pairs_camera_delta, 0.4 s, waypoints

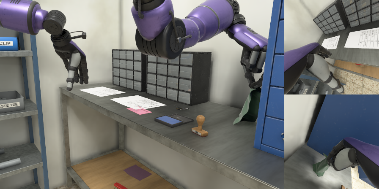R 461 -49 897, -2 97 23, 59 20 -78, 0, tips 28 77 215, 41 93 218, 10 93 218, -18 75 98, -38 73 89. L -348 -61 1174, -1 98 22, -11 21 -97, 168, tips 26 19 216, 37 -182 218, 7 -183 219, -22 -184 213, -49 -181 180. Camera 1207, 1 -98 -22

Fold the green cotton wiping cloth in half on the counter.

R: position x=-1 y=-2 z=+1 rotation rx=-0.2 ry=+0.0 rz=+0.0 thumb thumb_x=+1 thumb_y=+12 thumb_z=-4 index index_x=-2 index_y=-7 index_z=-3 middle middle_x=+0 middle_y=-6 middle_z=-3 ring ring_x=-1 ring_y=+0 ring_z=-1 little little_x=+0 little_y=+0 little_z=+0 | L: position x=+0 y=+0 z=+0 rotation rx=+0.1 ry=+0.0 rz=+0.0
